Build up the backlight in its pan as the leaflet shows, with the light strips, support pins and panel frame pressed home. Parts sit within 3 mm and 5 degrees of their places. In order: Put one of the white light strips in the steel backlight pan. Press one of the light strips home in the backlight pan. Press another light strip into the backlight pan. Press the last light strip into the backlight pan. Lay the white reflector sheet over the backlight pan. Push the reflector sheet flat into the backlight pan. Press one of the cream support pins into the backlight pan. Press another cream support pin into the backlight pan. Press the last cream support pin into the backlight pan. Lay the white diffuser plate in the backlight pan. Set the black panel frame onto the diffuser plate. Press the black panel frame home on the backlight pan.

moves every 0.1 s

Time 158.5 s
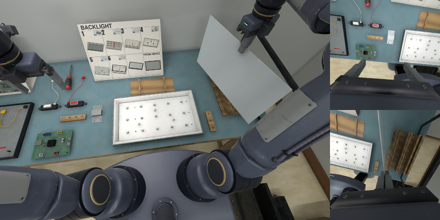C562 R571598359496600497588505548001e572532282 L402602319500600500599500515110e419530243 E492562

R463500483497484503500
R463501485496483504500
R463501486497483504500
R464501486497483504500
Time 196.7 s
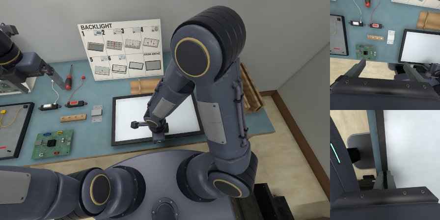C562 R494672300501600497487503599010e518540295 L402602319500600500599500515110e419530243 E492562

R501500499500500500497
hold
R501500499500500500497
R501501499
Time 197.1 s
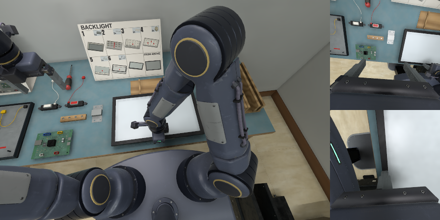C562 R494673300501600497487503599000e518540295 L402602319500600500599500515110e419530243 E492562

R501503499
R501503500
R501504500
R501505500
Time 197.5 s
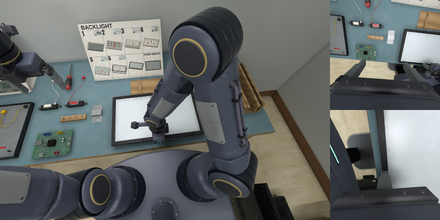C562 R494673300501600497487503599000e517540296 L402602319500600500599500515110e419530244 E492562

R501507500
R501508500
R501510500
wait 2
R501504500
R501498500
R501492500
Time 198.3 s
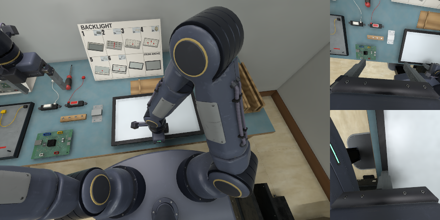C562 R494673300501600497487503599000e518540296 L402602319500600500599500515110e419530243 E492562

R501486500500500500540
R504478501500500500540
R508471504500500500540
R509468506500500500536
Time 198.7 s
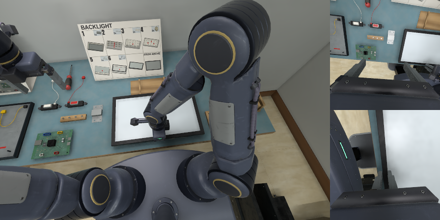C562 R495665301501600497487504599022e527535293 L402602319500600500599500515110e419530243 E492562

R509467507
R509467506
R512468507500501500540
R522472510501505500540
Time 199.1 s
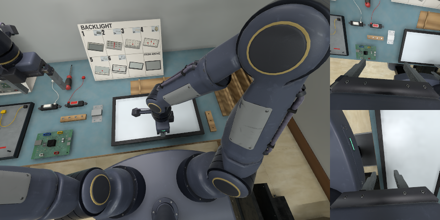C562 R499651304501600497487503599058e542530287 L402602319500600500599500515110e419530243 E492562

R534477514501510500540
R541478516501513500538
R542479516500514500500
R541479516500514499500
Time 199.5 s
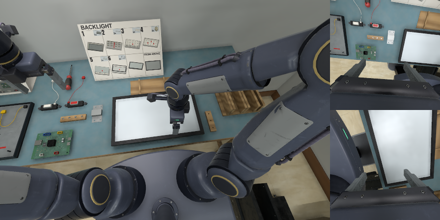C562 R513642311500600498503503600110e558528279 L402602319500600500599500515110e419530243 E492562

R540478517501514499500
R540478517501514499500
R541478516501514500500
R541478516501513500500
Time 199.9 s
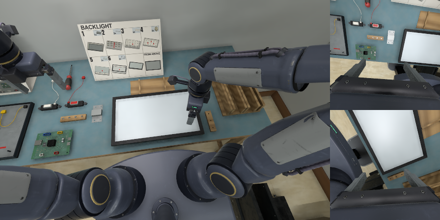C562 R530633318499600498523502597110e570529269 L402602319500600500599500515110e419530243 E492562

R541478516501514499500
R540479516500514499500
R540479516500514499500
R541479517501513499500
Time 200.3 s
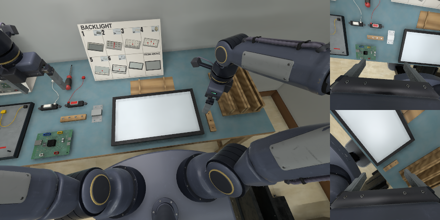C562 R546624325499600499542501591110e576530262 L402602319500600500599500515110e419530243 E492562

R541479517501513499500
R541479517501513499500
R539479515501513500500
R525487509501508500500
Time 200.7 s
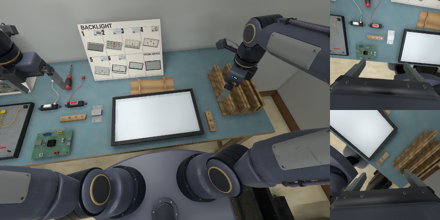C562 R563616332499600500558500582110e578530259 L402602319500600500599500515110e419530243 E492562

hold
R501499499500501499500
hold
hold
